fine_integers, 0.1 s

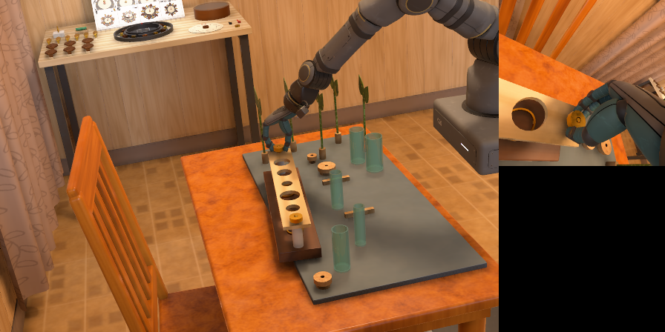R 564 -121 113, 0 1 -100, 86 -51 0, 21, tips 12 21 104, 18 55 105, 4 54 105. Base. Camera 752 1483 845, -6 -90 -43, -99 12 -11
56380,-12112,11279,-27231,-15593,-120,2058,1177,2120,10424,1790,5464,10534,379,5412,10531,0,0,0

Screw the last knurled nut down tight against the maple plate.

56448,-12015,11294,-28557,-13115,38,590,1479,3114,10224,1717,4815,10350,317,5117,10419,16,13,1
